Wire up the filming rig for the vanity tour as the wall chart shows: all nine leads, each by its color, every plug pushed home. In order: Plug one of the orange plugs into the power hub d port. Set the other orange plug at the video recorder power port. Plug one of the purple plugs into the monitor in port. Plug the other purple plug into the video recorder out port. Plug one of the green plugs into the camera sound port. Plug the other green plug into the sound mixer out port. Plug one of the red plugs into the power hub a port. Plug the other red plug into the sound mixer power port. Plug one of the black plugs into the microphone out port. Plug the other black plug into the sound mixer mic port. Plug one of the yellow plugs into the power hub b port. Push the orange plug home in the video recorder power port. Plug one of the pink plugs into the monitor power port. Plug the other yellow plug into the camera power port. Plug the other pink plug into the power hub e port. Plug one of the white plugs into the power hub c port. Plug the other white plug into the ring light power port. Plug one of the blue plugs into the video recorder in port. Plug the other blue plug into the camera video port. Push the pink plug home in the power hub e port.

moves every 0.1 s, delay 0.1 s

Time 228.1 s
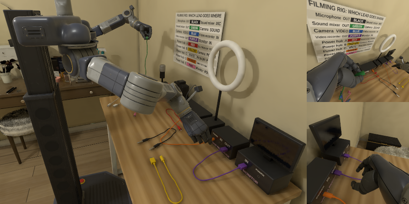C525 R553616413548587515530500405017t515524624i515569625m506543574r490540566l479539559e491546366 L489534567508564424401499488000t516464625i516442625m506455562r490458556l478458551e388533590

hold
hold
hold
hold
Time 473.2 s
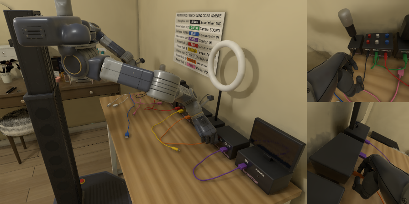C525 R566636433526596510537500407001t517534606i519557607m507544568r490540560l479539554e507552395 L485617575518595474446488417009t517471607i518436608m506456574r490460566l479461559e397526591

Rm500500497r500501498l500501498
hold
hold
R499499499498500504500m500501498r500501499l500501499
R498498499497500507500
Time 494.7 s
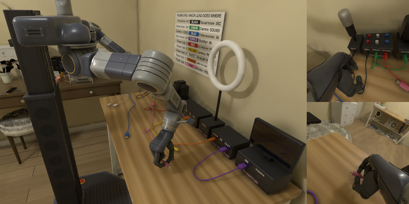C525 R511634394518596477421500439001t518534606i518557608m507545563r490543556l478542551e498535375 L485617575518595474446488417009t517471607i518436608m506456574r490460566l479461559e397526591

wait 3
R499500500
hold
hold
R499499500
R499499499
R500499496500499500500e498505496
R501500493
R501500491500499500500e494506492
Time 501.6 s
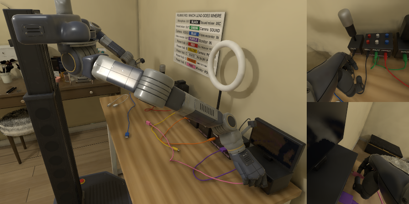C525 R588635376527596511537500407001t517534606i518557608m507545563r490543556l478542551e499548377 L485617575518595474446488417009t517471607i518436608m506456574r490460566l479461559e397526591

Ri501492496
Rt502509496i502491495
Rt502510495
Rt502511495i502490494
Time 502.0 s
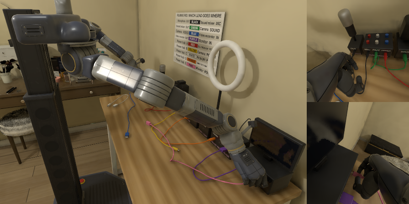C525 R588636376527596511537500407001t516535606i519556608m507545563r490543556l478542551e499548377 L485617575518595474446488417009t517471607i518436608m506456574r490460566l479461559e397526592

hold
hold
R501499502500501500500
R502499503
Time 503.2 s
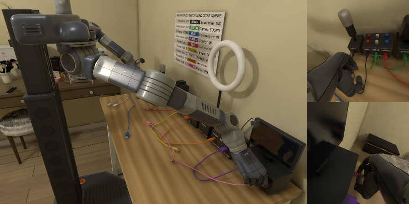C525 R590635376528596509531500405000t513536605i519557608m507545563r490543556l478542551e501549381 L484617575518595474446488417009t517471607i518436608m506456574r490460566l479461559e397526592

hold
R505499505501500499500
hold
hold
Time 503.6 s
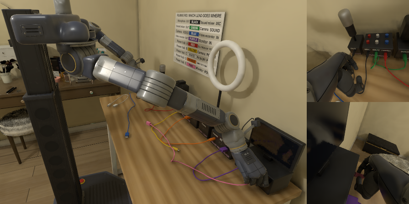C525 R590636376528595509531500405000t513536605i519557608m507545563r490543556l478542551e501550382 L484617575518595474446488417009t517471607i518436608m506456574r490460566l479461559e397526592

R504499505
R504499506500500500500
R504498506t508510496
R503498506500500500500
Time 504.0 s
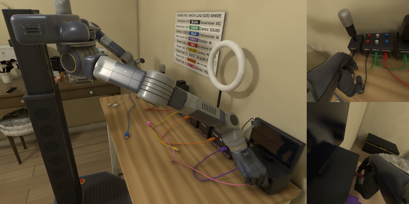C525 R590636377528596509530500405000t514536605i519557608m507545563r490543556l478542551e502549382 L485617575518595474446488417009t517471607i518436608m506456574r490460566l479461559e397526592

R504497506
hold
hold
hold
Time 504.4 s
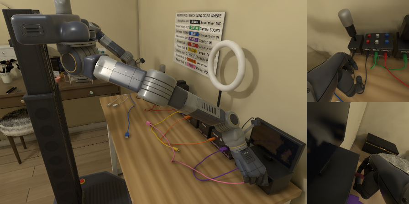C525 R590635377528596508530500405001t516535606i519557608m507545563r490543556l478542551e502549382 L485617575518595474446488417009t517471607i518436608m506456574r490460566l479461559e397526592

hold
R504499504t506515492i503485491
Rt506517490i504484489
R505499504t506518490i504483489
hold
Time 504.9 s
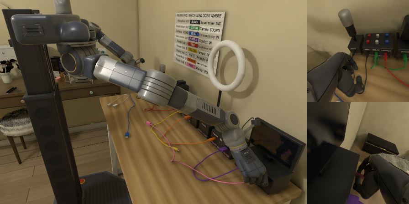C525 R590635377528596508530500405000t516535605i519556608m507545563r490543556l478542551e502549382 L484617575518595474446488417009t517471607i518436608m506456574r490460566l479461559e397526592

R506499505
hold
R505499505
hold
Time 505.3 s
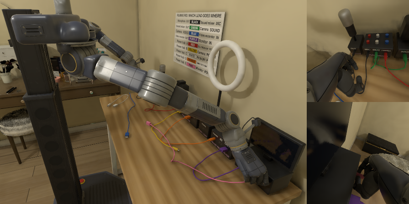C525 R591635377528596508530500405000t516535605i519556607m507545563r490543556l478542551e502550383 L485617575518595474446488417009t517471607i518436608m506456574r490460566l479461559e397526592

hold
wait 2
R503499503
R501500502501498500500
R500500501501496500500
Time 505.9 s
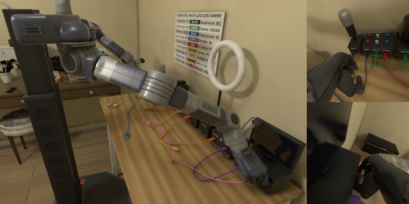C525 R591635377528596509530500405000t516535605i519556607m507545563r490543556l478542551e502550382 L485617575518595474446488417009t517471607i518436608m506456574r490460566l479461559e397526592

R499500500500496500500
R498500499500497500500
R497500499500498500500
R497500499
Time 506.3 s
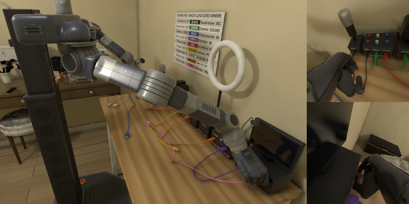C525 R590635377528596510535500406000t518535605i519556607m507545563r490543556l478542551e501549380 L485617575518595474446488417009t517471607i518436608m506456574r490460566l479461559e397526591

R498499499500499500500t504516492i504485491
Rt504517491i504484490
Rt503516492i503485491
R498500499t503517491i504484490
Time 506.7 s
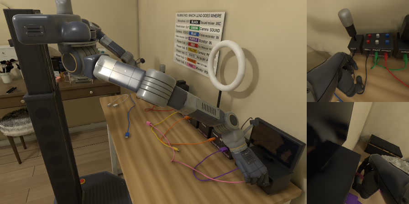C525 R590635377527596511536500407000t519535606i519556608m507545563r490543556l478542551e501548380 L485617575518595474446488417009t517471607i518436608m506456574r490460566l479461559e397526591

Rt503518490i504484489
hold
R497500498
R496500497
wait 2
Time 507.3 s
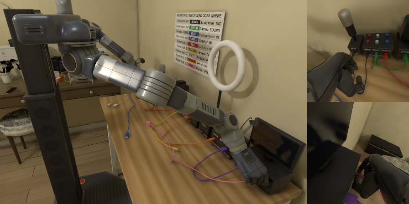C525 R590635377527596511537500407000t520535606i519556607m507545563r490543556l478542551e500548379 L485617575518595474446488417009t517471607i518436608m506456574r490460566l479461559e397526591

hold
R498500498t501509496i502491495
R499500498t499500500i500499500
R500500498t500498500i500501500
Rt500498500i499503500
R499500499t501496501i500504499
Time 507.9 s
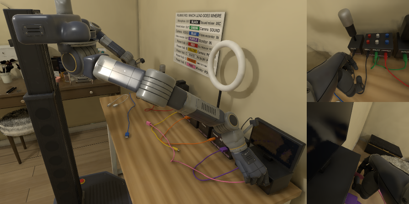C525 R590635377527596511536500407003t519533606i519557608m507545563r490543556l478542551e501548380 L485617575518595474446488417009t517471607i518436608m506456574r490460566l479461559e397526591

Rt500494501i499508499m500499503r500499502l500499502
Rt498494502i499506500m500499507r500496503l500499503
Rt498498499m500498507r500499505l500499503
Rt499501499m499499507r500499503l501498505
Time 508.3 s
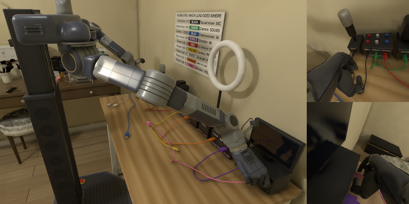C525 R590636376527596510536500407012t519527608i518565607m507544568r490541558l478541553e500548380 L485617575518595474446488417009t517471607i518436608m506456574r490460566l479461559e397526591

R499499500t499502499r500501505l501499504
Rm500501503l500500503
R498496499r500501503l500500502
R497492499r500500502
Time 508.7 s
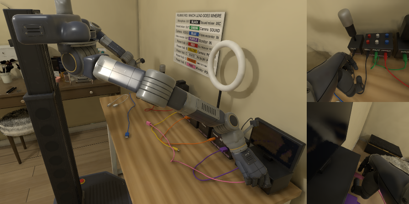C525 R590635377527596511536500407011t517528606i517565608m506543573r490541564l478540558e500548379 L485617575518595474446488417009t517471607i518436608m506456574r490460566l479461559e397526591

R496487499m500500501
R494484499l500500501
R490483499501499500500r500499501
R484485500502497499500
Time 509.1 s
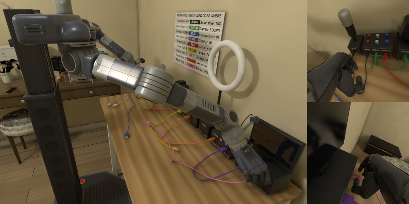C525 R588630376528596511536500407010t517529606i517565608m506543574r490541565l478539559e498543375 L485617575518595474446488417009t517471607i518436608m506456574r490460566l479461559e397526591

R476485504502496499500
R469484507502496499500
R465488511502496499500
R464493513502496499500
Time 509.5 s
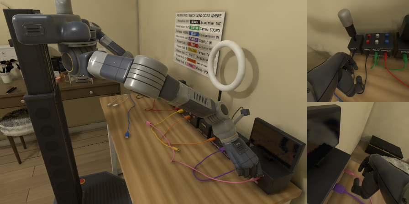C525 R577623379529595515541502409010t517529606i517565608m506543574r490540566l478539559e491533365 L485617575518595474446488417009t517471607i518436608m506456574r490460566l479461559e397526591

R468497513502497500500e485494486
R474499511502497500500
R482499508
R488499505
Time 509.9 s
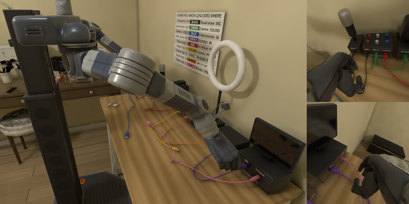C525 R564622384529594519546504411010t517529606i517565608m506543574r490540566l478539559e485531360 L485617575518595474446488417009t517471607i518436608m506456574r490460566l479461559e397526591

R493500503
hold
hold
hold
R499499498 L499500497501498500500t500501500i499498500
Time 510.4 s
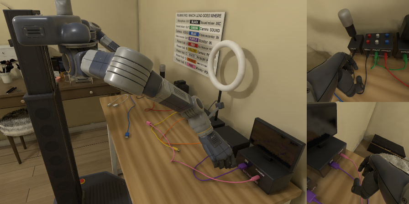C525 R562622385528594519546504411010t517529606i517565608m506543574r490540566l478539559e485531360 L485617575518595474446488417009t517471607i518436608m506456574r490460566l479461559e397526591

R499498496 L499500493501495500500
R500498494500501499500 L500499491500494500500
R501498491 L500499492500494500500
R501498486500502500500 L499500491501493500500
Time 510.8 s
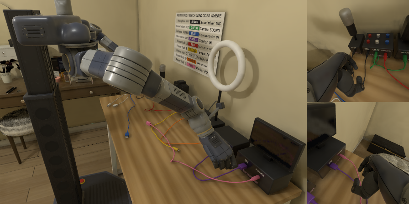C525 R562621383529594519545504411010t517529606i517565608m506543574r490540566l478539559e484530359 L485617573520595476452488413011t517471607i517434608m506456574r490460566l479461559e399529592

R501497482500503499500 L499500491501493500500
R502496479499503499500 L500500492500493500500
R502495476499504499500 L500499491500493500500
R503495474500505499500 L499499490501493501500
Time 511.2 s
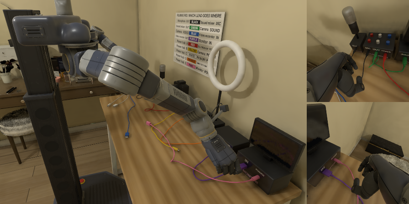C525 R564620375531594516541502409010t517529606i517565608m506543574r490540566l478539559e481529357 L485617569522595479462489408011t517471607i517434608m506456574r490460566l479461559e403533593

R503495472500505499500 L499499489501492501500
R503494473499504498500 L499500488500491500500
R503495474499504498500 L499500488500491500500
R502496478500503499500 L499500489501490500500
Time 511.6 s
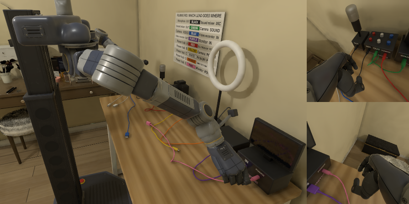C525 R565618363534593514535501406010t517529606i517565608m506543574r490540566l478539559e478529355 L485617564524595483474489404011t517471607i517434608m506456574r490460566l479461559e410537593

R501497482500503499500 L500501488501490501500
R501497486 L500501487501490501500
R501497490500502500500 L499501486501489500500
R501497492 L499501486500488500500
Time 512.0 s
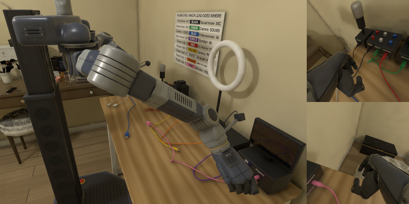C525 R566617355535593512531501405010t517529606i517565608m506543574r490540566l478539559e477529354 L485617559526596488490491401011t517471607i517434608m506456574r490460566l479461559e420543591

R500498496 L500500485500488501500
R499498498 L500500484501487501500
L500500483501486500500e533511488
R499499500 L500500483501485500500e535503487
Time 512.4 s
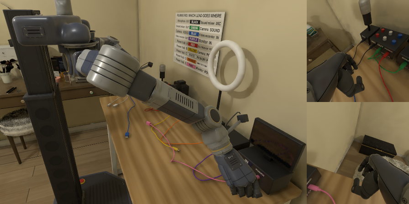C525 R567617353535593512530501405010t517529606i517565608m506543574r490540566l478539559e477529354 L486618552527596494510491401011t517471607i517434608m506456574r490460566l479461559e432549587

L501500483501485501500e535499485
L502500483501485501500e533498483
L501501482501485500500e531499482
L501501481501484500500e530499481
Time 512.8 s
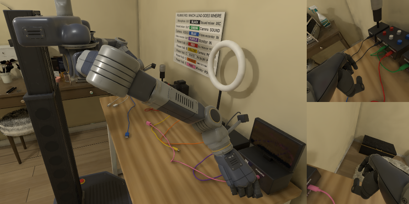C525 R567617353535593512530501405010t517529606i517565608m506543574r490540566l478539559e477529354 L487618545527596502533493406011t517471607i517434608m506456574r490460566l479461559e447548580

L501501481501483501500e528499481
L500500481501483501500e526498479
L500500480500483501500e523497480
L501500480500483500500e521497480
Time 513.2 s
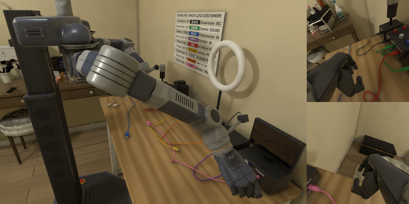C525 R567617353535593512530501405010t517529606i517565608m506543574r490540566l478539559e477529354 L487618537524596511556495417011t517471607i517434608m506456574r490460566l479461559e459548570

L502501481500483500500e520496479
L502501481499483501500e519492479
L502502481499482501500e518488479
L502501481500482500500e517487478
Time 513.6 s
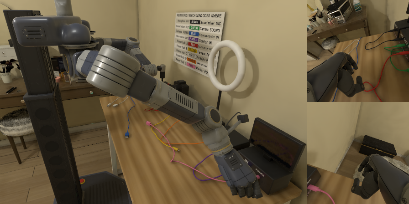C525 R567617353535593512530501405010t517529606i517565608m506543574r490540566l478539559e477529354 L488619528519597517576496435011t517471607i517434608m506456574r490460566l479461559e467544561

L502502481500482500500e515488479
L502502481499482500500e512491482
L502502482499483501500e510493483
L502502483499483501500e509495483
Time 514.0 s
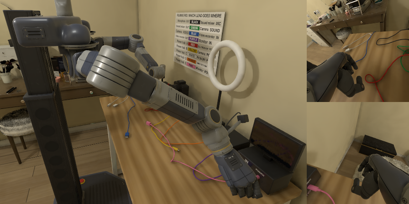C525 R567617353535593512530501405010t517529606i517565608m506543574r490540566l478539559e477529354 L489620520514597522591496459011t517471607i517434608m506456574r490460566l479461559e473540553

L502503483499483500500
L502504483500483500500
L503503483500483500500
L503502483499483500500
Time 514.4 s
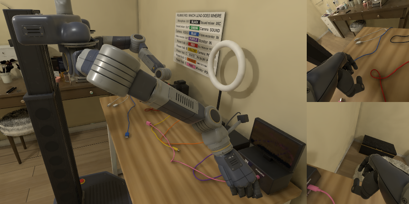C525 R567617353535593512530501405010t517529606i517565608m506543574r490540566l478539559e477529354 L490621512507597525599497484011t517471607i517434608m506456574r490460566l479461559e475542547

L502502484499484500500
L502503485500486500500
L502503485500486500500
L501503485499485500500
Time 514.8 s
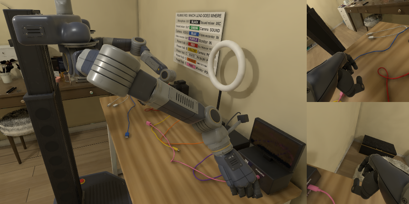C525 R567617353535593512530501405010t517529606i517565608m506543574r490540566l478539559e477528354 L491623505500597525600498508011t517471607i517434608m506456574r490460566l479461559e476546544

L501504485499486500500
L501504487499487500500
L501504488500487500500
L501504488500488500500
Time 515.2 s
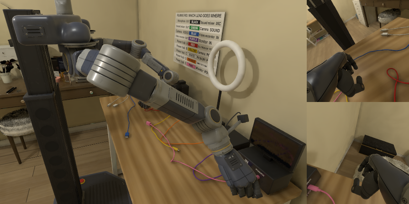C525 R567617353535593512530501405010t517529606i517565608m506543574r490540566l478539559e477528354 L492624498494597524595498530011t517471607i517434608m506456574r490460566l479461559e476549543

L501504488500489500500
L501503489499489500500
L501503490499490500500
L500504491500491500500
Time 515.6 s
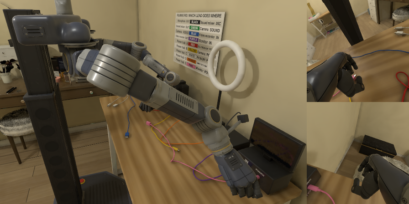C525 R567617353535593512530501405010t517529606i517565608m506543574r490540566l478539559e477528354 L493626493490597522589499546011t517471607i517434608m506456574r490460566l479461559e476551542

L500504491500491500500
L500504490500491500500
L500505491500491500500
L500505492499492499500
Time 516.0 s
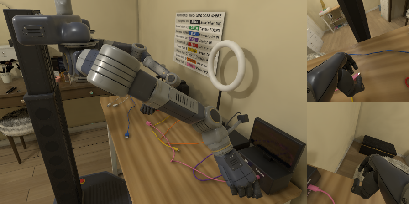C525 R567617353535593512530501405010t517529606i517565608m506543574r490540566l478539559e477528354 L493628488486597521582499558011t517471607i517434608m506456574r490460566l479461559e476553541

L499505493499493499500
L499507493500493500500
L499507493500493500500e499511499
L499507493500493500500
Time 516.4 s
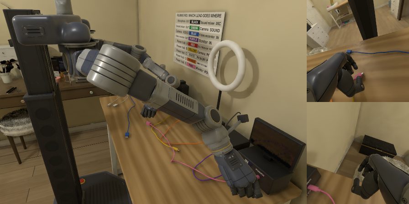C525 R567617353535593512530501405010t517529606i517565608m506543574r490540566l478539559e477529354 L493631484484597519574499567011t517471607i517434608m506456574r490460566l479461559e475556541

L499506493500494500500
L500506493500494499500
L499506495500495499500
L499503498500497500500
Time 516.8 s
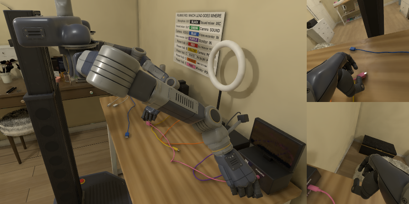C525 R567617353535593512530501405010t517529606i517565608m506543574r490540566l478539559e477529354 L493635481483597518568498574011t517471607i517434608m506456574r490460566l479461559e475559540

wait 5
R498498501
hold
hold
hold
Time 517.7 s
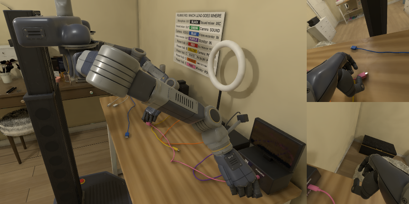C525 R567617353535593512530501405010t517529606i517565608m506543574r490540566l478539559e477529354 L493635481482597518566499575011t517471607i517434608m506456574r490460566l479461559e475559540

R499499501 L499503500
L498507501499501500500
L498513502
L498517502500501500500
L498514501
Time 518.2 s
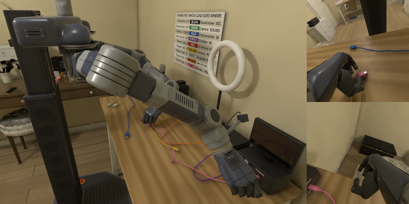C525 R567617353535593512530501405010t517529606i517565608m506543574r490540566l478539559e477529354 L493640481482597517567499574011t517471607i517434608m506456574r490460566l479461559e474562539

L498509501500501499500
L499504502500501499500
hold
hold
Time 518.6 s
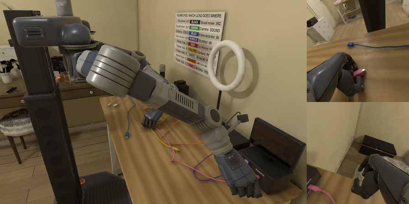C525 R567617353535593512530501405010t517529606i517565608m506543574r490540566l478539559e477529354 L493643481483597517568499573011t517471607i517434608m506456574r490460566l479461559e474563538

hold
hold
L498499500t500495500i501506500
hold
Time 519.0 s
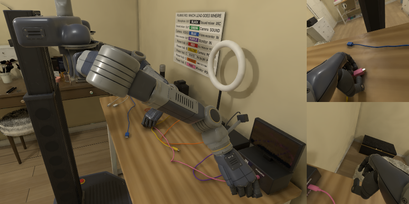C525 R567617353535593512530501405010t517529606i517565608m506543574r490540566l478539559e477529354 L493643481483597518568499573010t517471607i517435608m506456574r490460566l479461559e474563538

Li501506500
Li500506500
Li500506500
Lt500503500i500501499
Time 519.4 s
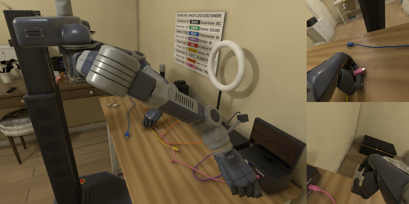C525 R567617353535593512530501405010t517529606i517565608m506543574r490540566l478539559e477529354 L493643481483597517568499573003t517467607i518442609m506456574r490460566l479461559e474563538

Lt501500498i501502497m500500499r500500499
Lt501496497i501504496m500500497r500500497l500500497
Lt501494497i501505497
Lm500500497r500500497l501500497
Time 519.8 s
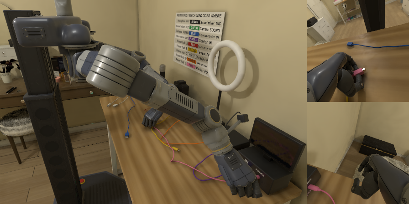C525 R567617353535593512530501405010t517529606i517565608m506543574r490540566l478539559e477529354 L493643481483597518568499573002t518467605i519442607m506456572r490460563l479461557e474563538

Lt500495498i501506498m500500497r500500497l501499498
Lm500500497l501499498
Lm500500497r500500497l500500498
Lm500500497l500500498
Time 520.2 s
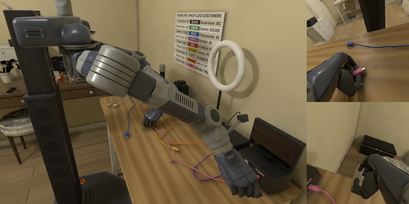C525 R567617353535593512530501405010t517529606i517565608m506543574r490540566l478539559e477529354 L493643481483597517568499573002t518466606i519442608m506456568r490460560l479460555e474563538

Lm500500497r500499497l500500498
hold
Li501507497m500500497r500499498l500499498
L499498501
L499493501500501500500
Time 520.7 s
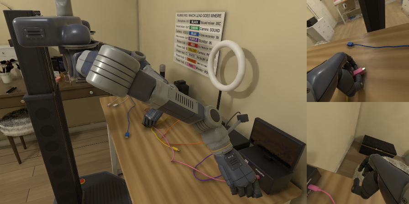C525 R567617353535593512530501405010t517529606i517565608m506543574r490540566l478539559e477529354 L493643481483597517568499573002t518466606i518442608m506456564r490459557l479459552e474563538

L498488500500502500500m500499499r500499499l500499499
L497485499500503500500
L497485500500503500500
L497487500500503500500
